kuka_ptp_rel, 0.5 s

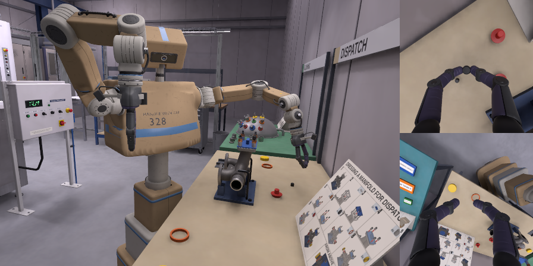R joints 152 29 -138 99 -73 48 -6, 375 -319 353, 0 0 -100, -86 50 0, 26, tips 0 -22 146, 0 21 147. L joints 112 58 -126 81 -56 4 -154, 493 502 147, 34 3 -94, 5 -100 -1, 11, tips 0 14 146, 0 -13 146. Torso joints 568. Base. Camera 948 -607 523, -72 66 -22, 67 74 4

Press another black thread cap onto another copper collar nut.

R: PTP_REL {A1 0.11, A2 -0.15, A3 -0.07, A4 -0.25, A5 -0.13, A6 0.23, A7 -0.23}
R: GRIP(26.6)
L: PTP_REL {A1 17.14, A2 0.81, A3 0.18, A4 14.88, A5 -12.05, A6 7.78, A7 -6.06}
L: GRIP(0.0)
SET_torso({t1 -1.3})
